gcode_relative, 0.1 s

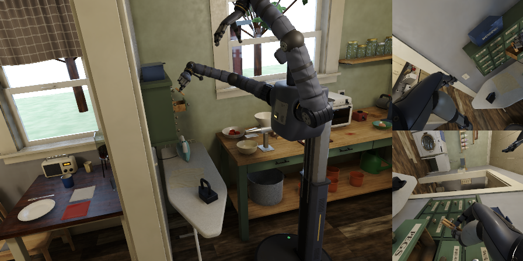R 589 -438 1469, 69 23 -69, -10 97 22, 0, tips 16 38 123, 16 58 124, 7 45 63, -11 43 56, -22 42 51. L 371 -50 1745, 0 0 -100, -100 0 0, 96, tips 15 12 123, 21 -106 124, 4 -106 125, -13 -107 122, -28 -104 102. Camera 763 1162 1794, -14 -92 -36, -98 19 -10

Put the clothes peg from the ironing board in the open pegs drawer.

T1 G91 G1 X9.6 Y-0.1 Z-0.5
